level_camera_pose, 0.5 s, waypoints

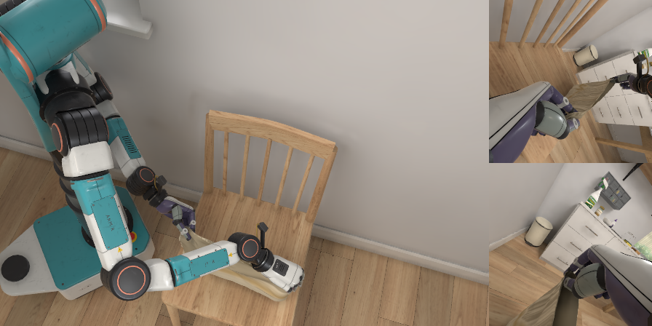R 187 1472 429, 26 96 -9, 88 -27 -39, 0, tips 19 48 121, 23 62 122, 6 48 123, -8 29 64, -17 30 57. L -115 1488 569, 33 7 -94, -75 -58 -30, 0, tips 16 -40 123, 24 -52 120, 4 -47 123, -8 -28 64, -17 -31 56. Camera 2142, 3 88 48, 100 -3 0
R547868357526596491588473461000t500500500i500500500m500500500r500500500l500500500 L471872392533507406425442470000t500500500i500500500m500500500r500500500l500500500

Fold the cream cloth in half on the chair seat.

R548873360523596483589472463000t499515492i499493498m500491495r500500499l501500501 L472877395535512407429438466000t502479490i498508497m501509495l500500501
